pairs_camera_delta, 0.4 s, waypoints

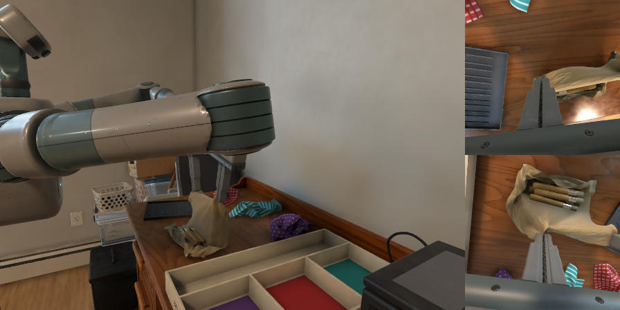R -35 128 814, -14 93 34, -54 -35 77, 2. L -127 111 936, 8 100 3, 52 -1 -85, 2. Base. Camera 423, 2 -98 -18

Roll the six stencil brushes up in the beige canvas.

R: position x=+6 y=+3 z=-1 rotation rx=-0.2 ry=-0.8 rz=+0.0 grip=-1 | L: position x=+3 y=+2 z=+2 grip=-1
